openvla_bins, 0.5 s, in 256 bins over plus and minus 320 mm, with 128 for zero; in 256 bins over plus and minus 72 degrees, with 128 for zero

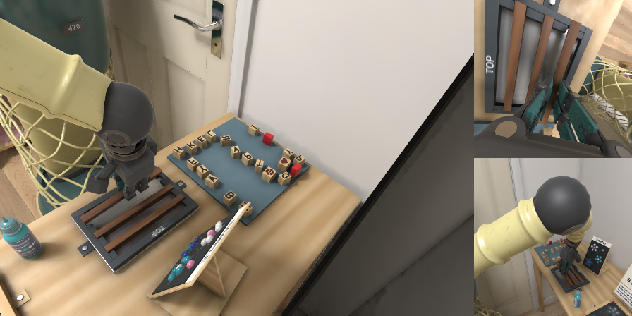R -214 55 589, -24 50 83, -68 -70 22, 13. Camera 536, 10 -69 -71

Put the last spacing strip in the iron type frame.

129 128 131 127 127 129 18
